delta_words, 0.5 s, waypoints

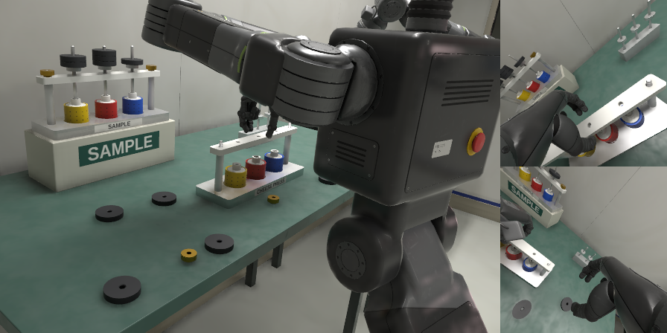R 253 142 1158, 0 100 1, -83 0 56, 48, tips 15 15 125, 24 78 126, 6 79 125, -10 40 66, -22 40 59. L 46 273 1015, -2 100 -2, 78 0 -63, 49, tips 15 -15 124, 23 -79 126, 7 -79 126, -10 -40 66, -21 -39 60. Base. Camera 1272, 3 35 94, 100 -9 0

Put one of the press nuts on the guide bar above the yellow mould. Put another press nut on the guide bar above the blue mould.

R up 2 tipaway 0 open 1t500500500i500500500r500500499l500500499 L left 41 up 52 near 45 tipaway 1 cw 8 tipright 1 open 1t500501500i500499500m500500500r500500500l500500500 B500500500
